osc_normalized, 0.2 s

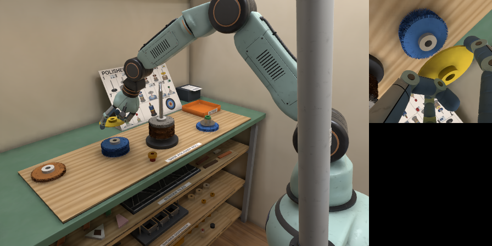R 614 152 132, 44 10 -89, 87 21 45, 84, tips 0 26 95, 54 29 152, -56 30 151. Base. Camera -182 671 535, 61 -68 -40, -75 -67 0

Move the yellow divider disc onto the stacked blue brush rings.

[-0.015, 0.003, -0.174, 0.000, 0.000, 0.000, 0.02, 0.000, 0.000, 0.000, 0.000, 0.000, 0.000, 0.000, 0.000, 0.000, 0.000, 0.000, 0.000]
